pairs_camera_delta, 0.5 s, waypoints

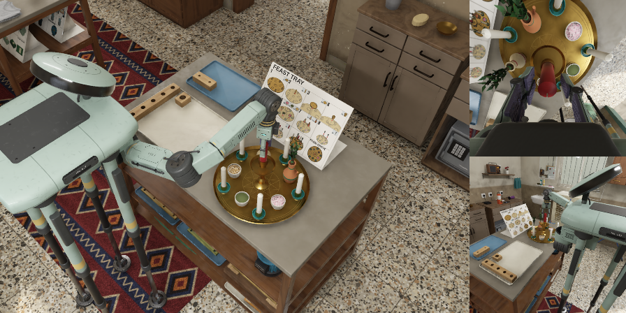R 111 -33 1755, 0 63 78, -24 76 -61, 47. Base. Camera 2377, 1 -63 -78

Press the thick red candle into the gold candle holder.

position x=-2 y=-19 z=-22 rotation rx=+0.0 ry=-0.1 rz=+0.0 | base forward=+0 left=+0 turn_left=+0.0
